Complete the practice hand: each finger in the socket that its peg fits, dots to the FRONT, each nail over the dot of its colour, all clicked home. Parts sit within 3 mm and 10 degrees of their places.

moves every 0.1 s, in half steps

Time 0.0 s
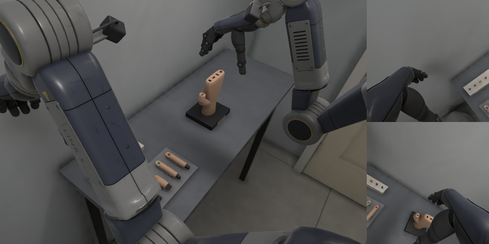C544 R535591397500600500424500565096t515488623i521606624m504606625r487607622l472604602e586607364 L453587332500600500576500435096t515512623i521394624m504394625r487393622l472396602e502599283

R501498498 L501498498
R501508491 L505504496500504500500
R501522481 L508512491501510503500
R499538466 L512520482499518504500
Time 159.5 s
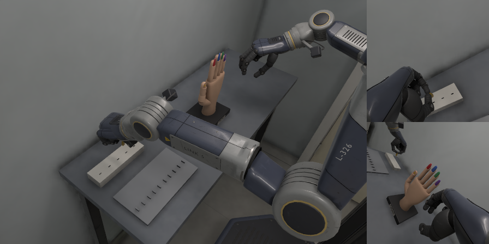C544 R568623437472596503404472502030t515524624i524569625m506569625r490540566l479539559e651588375 L474642371500599516584509446000t518462606i519449607m507457564r490459557l478459551e561592303

L584460539502504504500
L587464542500504503500m500499500r500498499
L585464540502504501500
L586464539
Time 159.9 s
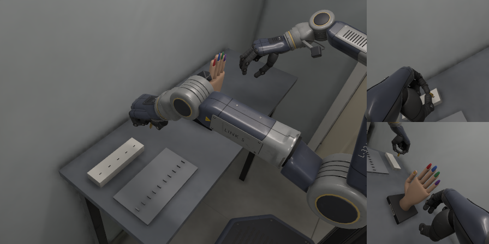C544 R569623437472596503404472502030t515524624i524569625m506569625r490540566l479539559e651588375 L494632381498598517582511444000t517462606i519449607m507455563r490457556l478458551e577593309

L588462540502504501500e573490523
L588462540503504502500
L585462540
L585464540502504501500
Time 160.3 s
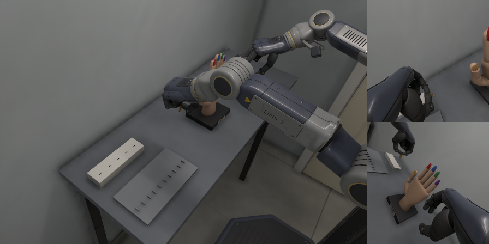C544 R569623437472596503404472502030t515524624i524569625m506569625r490540566l479539559e651588375 L513623390497598519581514443000t517462606i519449607m507455563r490457556l478458551e593590314

L584466542502504501500e554480509
L575474553502504501500e537484514
L561482565503504502500e515492519
L538494565e501500528
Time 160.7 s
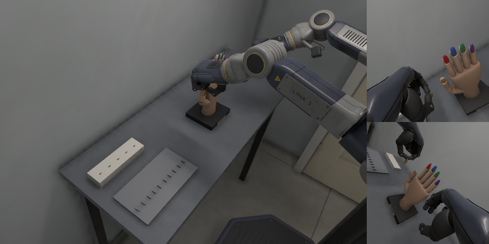C544 R569623437472596503404472502030t515524624i524569625m506569625r490540566l479539559e651588375 L530618403496598521579516441000t517462606i519449607m507455563r490457556l478458551e601587317

L518504559503502500500e495500536
L500510543
L490510525502502501500
L491506511
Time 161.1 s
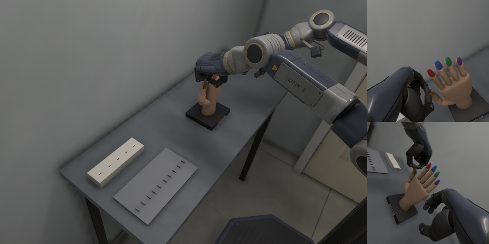C544 R569623437472596503404472502030t515524624i524569625m506569625r490540566l479539559e651588375 L531619412496598521578516440000t517462606i519449607m507455563r490457556l478458551e600587324

hold
hold
hold
hold
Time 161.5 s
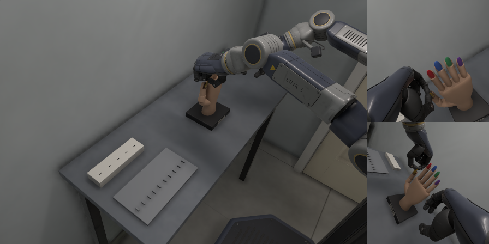C544 R569623437472596503404472502030t515524624i524569625m506569625r490540566l479539559e651588375 L530620413496598522578517440000t517462606i519449607m507455563r490457556l478458551e599587325

hold
L501500496
hold
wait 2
L496498499501506498500
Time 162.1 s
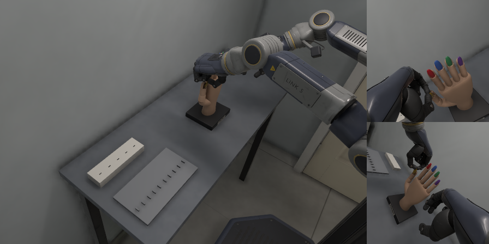C544 R569623437472596503404472502030t515524624i524569625m506569625r490540566l479539559e651588375 L530620413496598522578517440000t517462606i519449607m507455563r490457556l478458551e599587324

L493498502502512497500
L494500501
L498504499
L500504500502496501500
